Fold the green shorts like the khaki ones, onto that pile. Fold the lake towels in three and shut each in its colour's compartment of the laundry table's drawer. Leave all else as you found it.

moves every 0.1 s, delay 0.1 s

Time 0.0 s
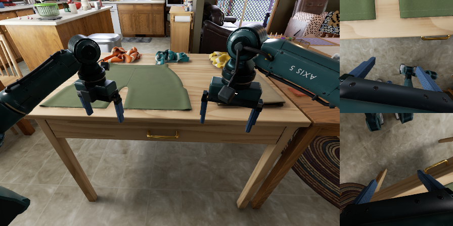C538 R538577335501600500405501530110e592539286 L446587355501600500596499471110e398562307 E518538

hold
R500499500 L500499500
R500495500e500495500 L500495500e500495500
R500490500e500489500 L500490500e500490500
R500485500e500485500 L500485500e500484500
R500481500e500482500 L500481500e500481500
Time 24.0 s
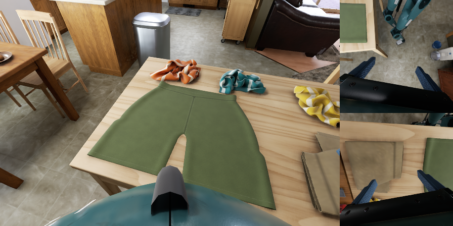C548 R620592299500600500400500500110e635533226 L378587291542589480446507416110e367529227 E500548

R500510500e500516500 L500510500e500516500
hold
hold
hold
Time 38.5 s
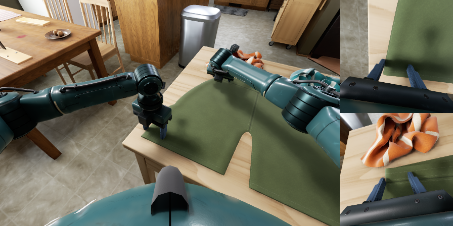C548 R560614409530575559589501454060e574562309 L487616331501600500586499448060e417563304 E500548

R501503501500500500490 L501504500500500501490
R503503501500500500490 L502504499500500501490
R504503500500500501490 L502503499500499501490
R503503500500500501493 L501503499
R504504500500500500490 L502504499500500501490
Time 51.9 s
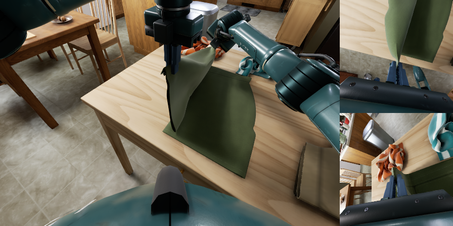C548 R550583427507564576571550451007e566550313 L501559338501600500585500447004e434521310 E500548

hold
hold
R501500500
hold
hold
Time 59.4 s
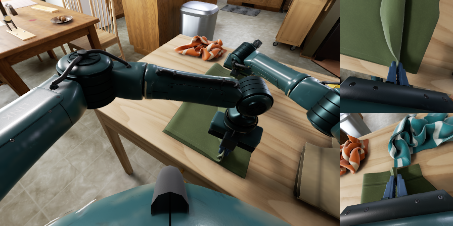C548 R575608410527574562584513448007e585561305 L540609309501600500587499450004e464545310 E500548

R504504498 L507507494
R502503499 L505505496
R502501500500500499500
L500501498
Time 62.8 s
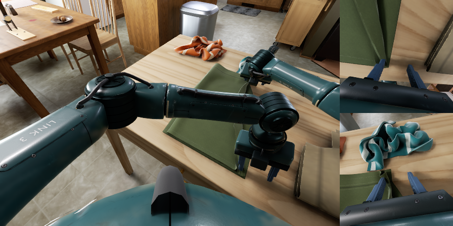C548 R594610398537574556586496448060e599561298 L559611295519597486584476452060e474553305 E500548

R509498494 L507496494496500494500
R505497495 L504495497497500496500e496498502
R503495495 L502493498e497495502
R502491494 L501491499499500499500
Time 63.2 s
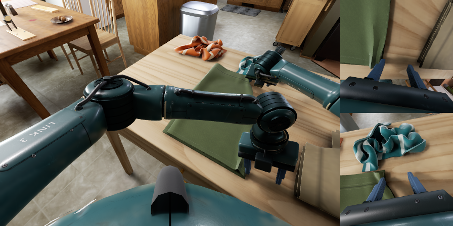C548 R597610395537574556586496448060e603561295 L562610292527595482582468453060e473555305 E500548

R501487494 L501488500499500498500
R500484494 L501485500499500498500
R498484494 L501484499
R498484494 L501485499499500499500
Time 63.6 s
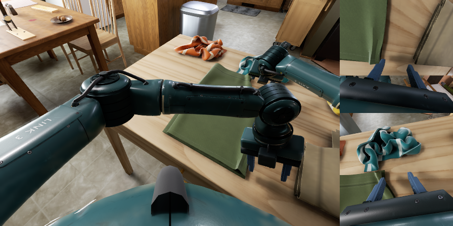C548 R597604392537574556586496448060e607559293 L563604292529594480581465453060e472553306 E500548

R497486495 L501487500
R498489496 L500490501
R499493497 L500494500
hold
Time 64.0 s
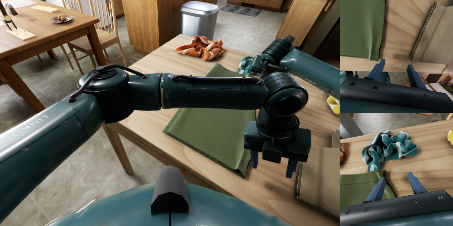C548 R596598390537574556586496448060e609557292 L563599292529593480581464454060e472551307 E500548

hold
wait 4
R499500500
hold
hold
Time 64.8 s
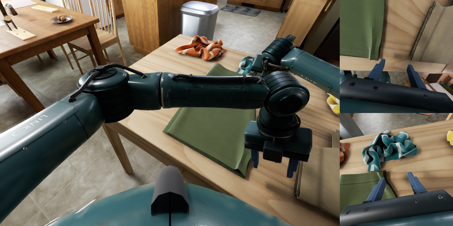C548 R596598390537574556586496448060e609557292 L563598292529593480581464454060e472551307 E500548

hold
B501502497
B505508487
B510516473
B515523462
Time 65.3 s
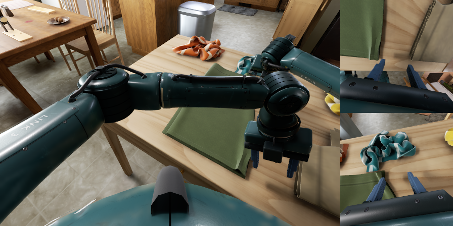C548 R596598390537574556586496448060e609557293 L563598292529593480581465454060e472551306 E500548

B517527457
B518528457
L500500500 B515524463
B511517473
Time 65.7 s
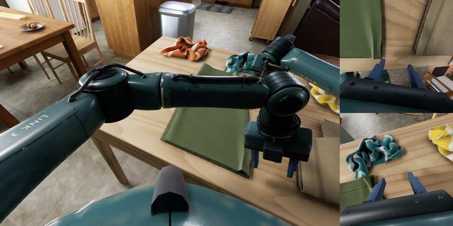C548 R596598390537574556586496448060e609557293 L563598292529593480581464454060e473551305 E500548

B505507486
B504504489
B508509477
B514516459
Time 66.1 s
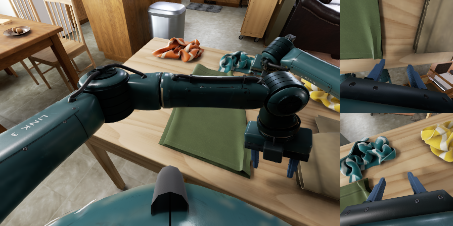C548 R596598390537574556586496448060e608557293 L563598292529593480581465454060e472551306 E500548

B519520449
B519520451
R500501501 B514515463
B506507482
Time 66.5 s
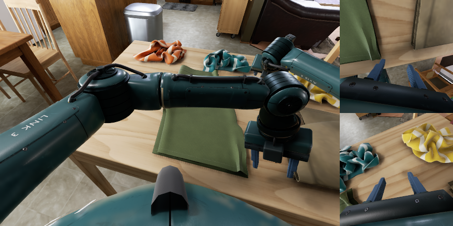C548 R596598390537574556586496448060e609557293 L563598292529593480581464454060e472550305 E500548

hold
hold
hold
R500500500
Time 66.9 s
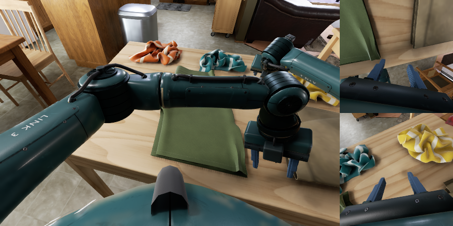C548 R596598390537574556586496448060e609557292 L563598292529593480581464454060e472551307 E500548

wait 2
R499498498500502501515 L494498504501502500515
R498496496499503502500 L486495510502504500500
R496494493499505504500 L477492516503506500500
R495493490499508506500 L470490521504508500500
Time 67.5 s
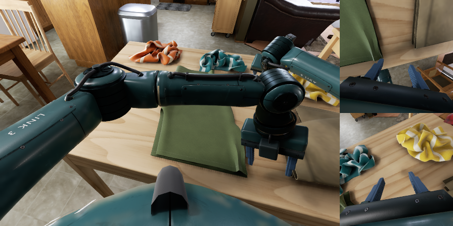C548 R596597389537575554584497446070e609557292 L560597294529594480580465451072e470550308 E500548

R494491488499510507500 L465488526505509500500
R493490487498510507500 L461487529506511501500
R491490487498510507500 L461487530506512501500
R491491486498511508500 L463489529506511501500
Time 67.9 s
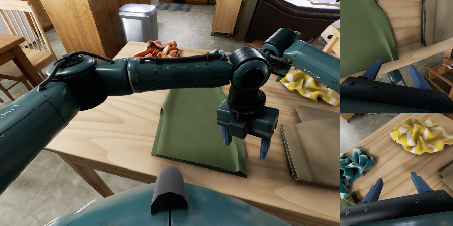C548 R593593384537580548577504436075e609556292 L546592304526595484572469438075e457547311 E500548

R490492486498511508500 L465490529506511501500e469490503
R489493486498511507500 L466491528506512500500e471490502
R488495487498511508500 L468493527506512500500
R488496487498511508500 L470494527506511501500
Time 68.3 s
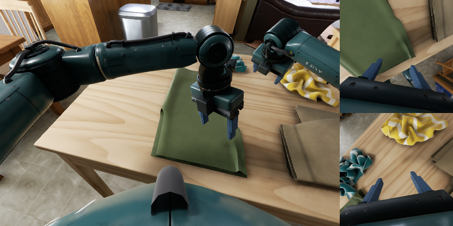C548 R589590378534585540564510424075e608555293 L530588317524596488560476424075e443544313 E500548

R488496486498511508500 L474495526506511501500
R487498486498511507500 L476497525506511500500
R487499486498512505500 L479499525506512499500
R486500486498513502500 L481500525505512497500
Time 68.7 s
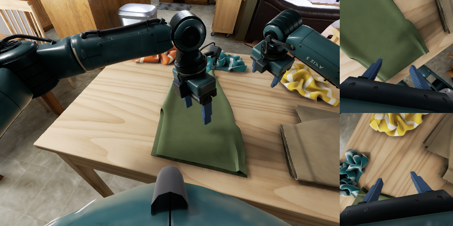C548 R583588372530590531547515413075e607556294 L517586329522597494544484412075e433542312 E500548

R484501486497513500500e491498508 L482501524503512496500
R483501486497514500500e490491511 L482501524503512495500
R482500487497514499500e489490511 L483502524504513495500
R481501487497514499500e488491511 L484503524504513495500
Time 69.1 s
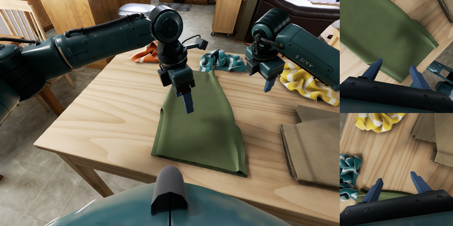C548 R577588366534591523531512406075e604554297 L510586338526596494529487405075e428543311 E500548

R479502487497514499500e487491511 L485504523503513495500
R479502487497514499500e485491512 L486504523503513495500
R478503487497514500500e485492511 L487505523503513495500
R477505487497514500500e483495511 L489506522503512495500
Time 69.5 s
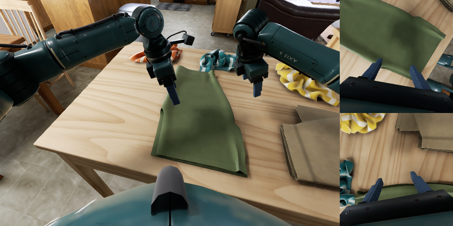C548 R568589361539591511511508401075e599550301 L503587348532594493509490401075e424546310 E500548

R475505487497514499500e482494511 L491508521504512495500
R474506487497514499500e481493511 L492508520504513495500
R477505489497513500500e482492510 L494508519503512495500
R481505490497511500500e486493507 L497507516503510496500
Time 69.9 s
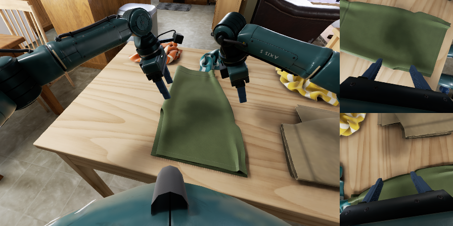C548 R558591355542591499490504401075e591547306 L499590358538592491489495401075e425548310 E500548

R485504492498508500500e488496506 L499507512502507497500
R489503495499506500500e491499504 L500505508501505498500
R494501497e496498502 L500502504
R498501499
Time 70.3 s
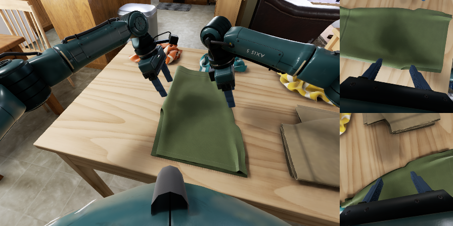C548 R551593351541591491477501403075e586546308 L498593363541590489477498403075e428550311 E500548

L500499500501500500500
hold
hold
R500503500 L501503500
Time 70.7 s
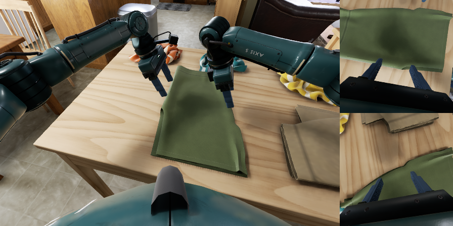C548 R551593351541591490476501403075e586545309 L498593363541590489476499403075e428550311 E500548

R500506500500500501500e501498500 L502507500500500501500
R500510500e504495498 L503511500500500502500
R501513501501500502500e502494500 L504514500500500502500
R501517500501500503500e504496499 L504518500501500502500
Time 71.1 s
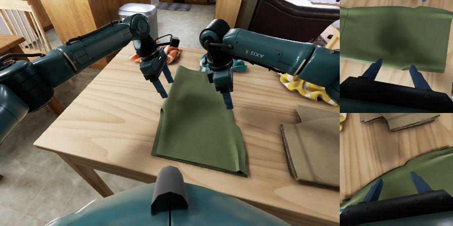C548 R551595351540591491476501403075e586544308 L499596363540591489476499403075e429550311 E500548

R501519501501500503500 L505520500501500502500
R500520500500500503500 L506520499501500503500
R501520500500500503500 L505519500501500503500
R501518500501500502500 L504518500
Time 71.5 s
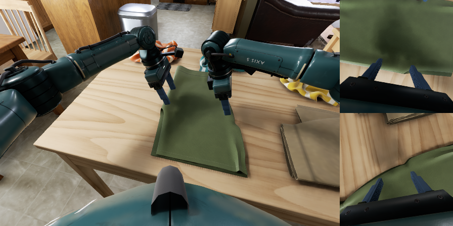C548 R551603351537593491476500403075e588545308 L501604363537592490476499403075e432553311 E500548

R501515501501500502500 L504516500500500502500
R500511501 L503512500
R501508500500500501500 L503508500501500501500
R500504500
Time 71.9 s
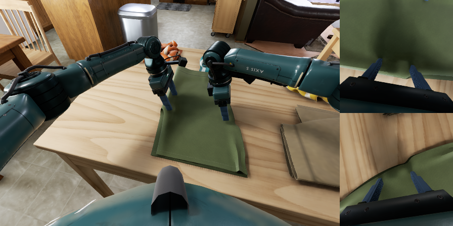C548 R551610352534594492476500403075e588548307 L502611363534593490476499403075e435556311 E500548

hold
hold
R500501500 L500501500
R501502500 L500503500
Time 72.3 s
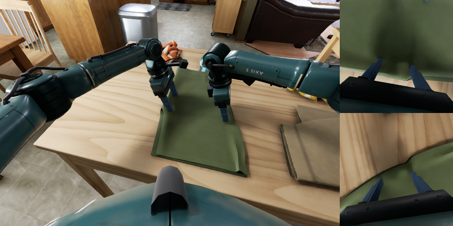C548 R551611352533594492476500403075e589549307 L503611363534594491476499403075e436556311 E500548

R501503500 L501504499
R501504499 L501504499
R501504499 L502503500
R502504500 L501503500
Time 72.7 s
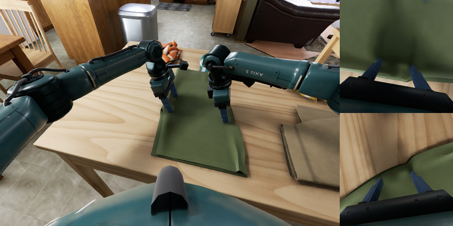C548 R552613351533594492476500403075e589549307 L503613363534594491476499403075e436557310 E500548

R502504500 L501504500
R501504500 L501504500
R501504500 L502504500
R502504499 L501504500
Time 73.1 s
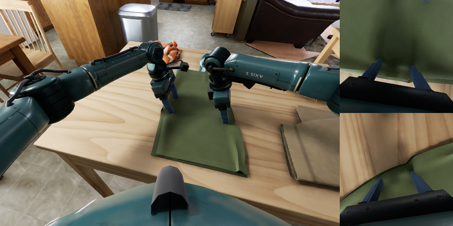C548 R552614352533594492476500403075e589550307 L504614363534594491476499403075e437558310 E500548

L501504500
hold
R501504500500500500490 L501504499499500500490
R501504500500500500490 L501504499499500500490
L501504500500500500490
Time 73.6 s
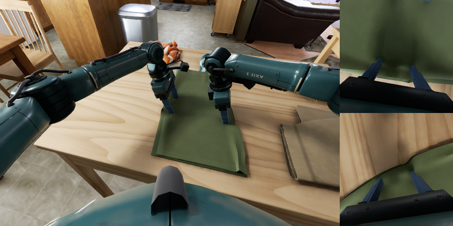C548 R552614352533594493476501403074e589550307 L504614363534594491476499403075e437558311 E500548

R502504500499500500503
L500505500500500501503
R501504500
R501504500500500500490 L500505500499500500493
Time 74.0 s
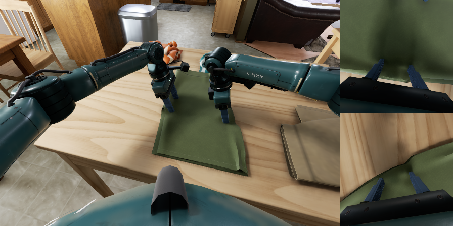C548 R553614352533594492476500403068e589550307 L504614363534594491476499403067e437558311 E500548

R501504500500500500490 L500505500499500500490
R501504500500500500496 L500505500500500500490
R501504500499500500503 L500505499500500500503
R501504500499500500492
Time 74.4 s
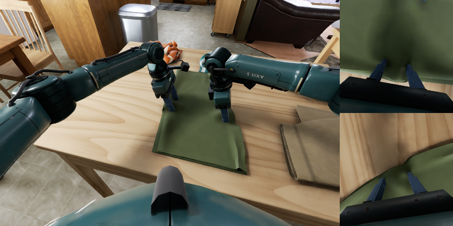C548 R553614352533594493476501403060e590550307 L504614363534594491476499403052e437558311 E500548

R501504500500500500490
R501504500500500500496 L499505500499500501490
R501504500499500500503 L499505500499500501490
L500505500500500501496
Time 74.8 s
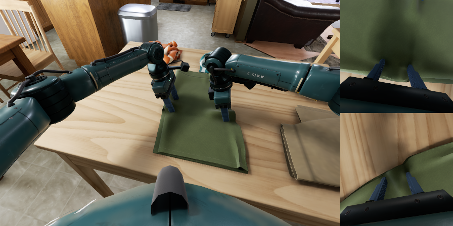C548 R553614352533594493476501403055e589550307 L504614363534594491476499403053e438558311 E500548

L500505500500500500503
hold
R500505500500500500500
hold
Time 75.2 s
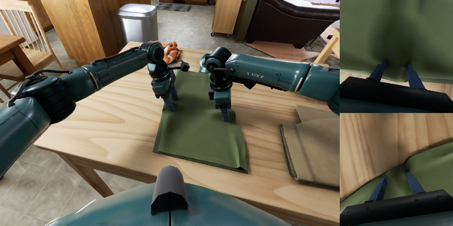C548 R553614352533594492476500403055e589550307 L504614363534594491476500403054e437558311 E500548

hold
R501504500
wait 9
R501505500
hold
hold
R500504500
hold
R501505500
hold
R500504500
hold
L500506500
R501505500
L500505500
R500504500
hold
R501505500
hold
R500504500
hold
R501505500
hold
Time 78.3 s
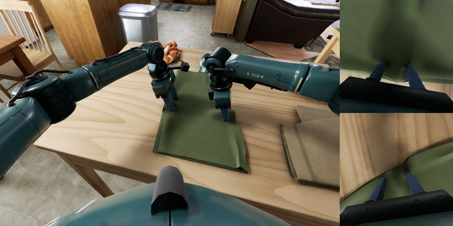C548 R553614352533594492476501403055e590550307 L504614363534594491476499403054e437558311 E500548

R500504500
hold
R501505500
hold
R500504500
hold
R501505500
hold
R500504500
hold
R501505500500500500490 L500505499500500501490
R501505500500500500490 L500505499500500501490
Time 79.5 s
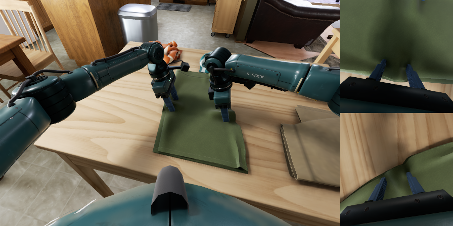C548 R553614352533594492476501403054e589550307 L504614363534594491476499403054e437558311 E500548

R501504500 L500505500
L499505501499499500503
R500504500499500500494 L499505500499499500495
hold
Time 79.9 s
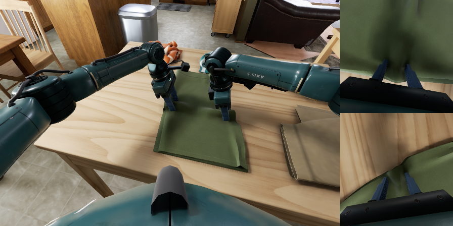C548 R553614352533594493476501403041e590550307 L504614363534594491477499403047e437558311 E500548

R501505500
L500506500
R501504500500500500493 L500506500500500500492
L499505500
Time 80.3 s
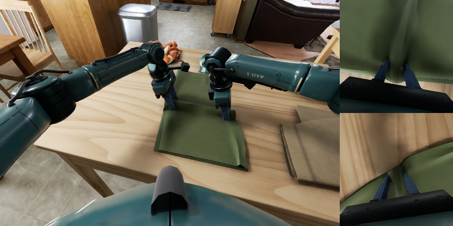C548 R553614352533594492476501403035e589550307 L504614363534594491477499403036e437558311 E500548

hold
L499506500499500501500
R500505500499500500492 L499506500499500501493
hold
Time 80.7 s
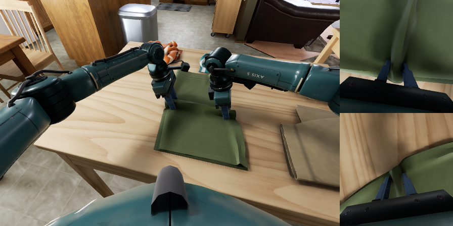C548 R553614352533594492476501403029e590550307 L504614363534594491477499403028e437558311 E500548

hold
hold
R500504500500500500493 L499505500500500500492
hold
R501505500
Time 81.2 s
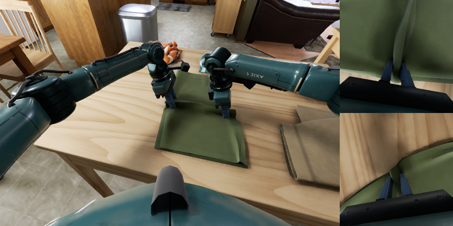C548 R552614352533594492476501403019e589550307 L504614363534594492477500403019e437558311 E500548

L499506500499500501500
R501504500500500500492 L499506500499500501493
hold
L499506500499500500493
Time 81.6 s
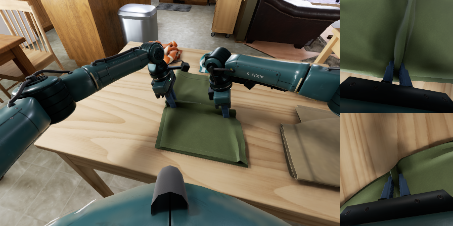C548 R553614352533594492476501403013e589550307 L504614363534594491477500403014e437558311 E500548

L499505500499500500493
R501505501499500500494
L500506500500500501500
hold
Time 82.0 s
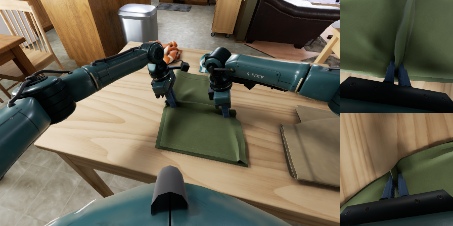C548 R553614352533594492476500403011e589550307 L504614363534593491477499403011e437558311 E500548

R501504500 L499505500500500501504
R501504501500500500495 L499505500499500500490
hold
L499506500
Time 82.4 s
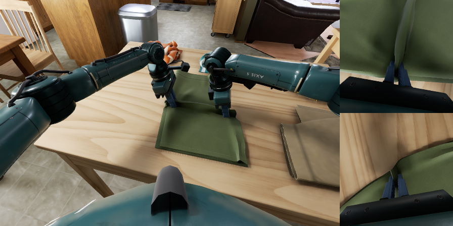C548 R552614351533594492476500403010e589550307 L504614363534594491477499403008e437558311 E500548

L500506500500500501500
hold
R501505501
L499505500
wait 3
